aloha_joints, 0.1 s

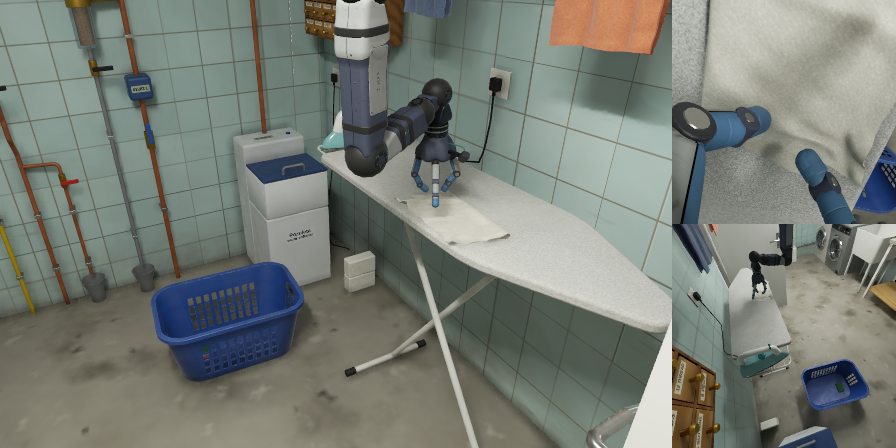R joints -7 -5 121 0 -111 -125, 280 35 930, 9 1 -100, -67 74 -5, 31, tips 0 -23 146, 115 0 129, 0 23 146, -114 0 129. Torso joints 667. Base. Camera -662 -754 1466, 54 70 -47, 79 -62 -2
[-0.124, -0.086, 2.118, -0.005, -1.943, -2.181, 0.20, 0.000, -0.023, 0.146, 0.115, 0.000, 0.129, 0.000, 0.023, 0.146, -0.114, 0.000, 0.129, 0.667, 0.000, 0.000, 0.000]

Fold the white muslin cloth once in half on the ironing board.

[-0.112, -0.054, 2.058, 0.004, -1.934, -2.307, 0.21, 0.000, -0.023, 0.146, 0.115, 0.000, 0.129, 0.000, 0.024, 0.147, -0.114, 0.000, 0.129, 0.667, 0.000, 0.000, 0.000]
